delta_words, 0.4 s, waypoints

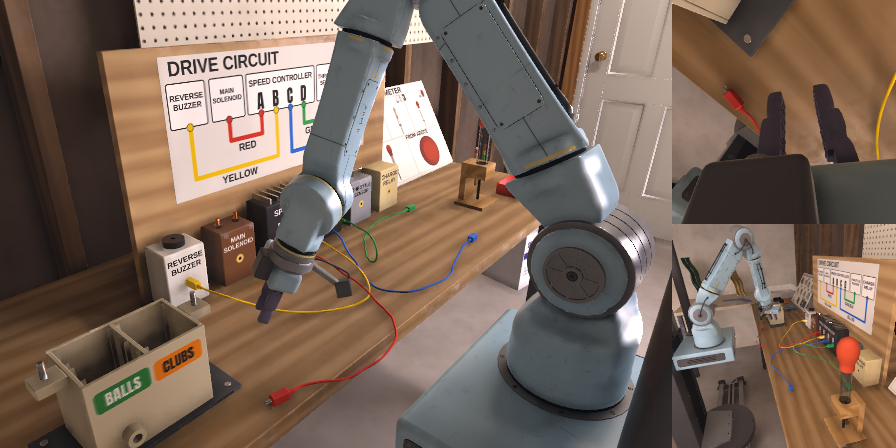R -106 428 635, -41 91 -9, -23 -1 97, 24. Camera 523, 0 41 91, 100 0 0

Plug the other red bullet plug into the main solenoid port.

R right 54 down 28 near 61 tipnear 1 ccw 23
